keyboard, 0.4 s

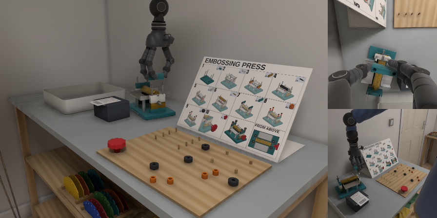R -25 199 1153, -2 100 -2, -78 -3 -62, 51, tips 0 -38 177, 15 23 175, -15 47 179. Base. Camera 389, 0 29 96, 100 0 0

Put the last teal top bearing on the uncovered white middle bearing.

> d5 f5 s5 q1 x15
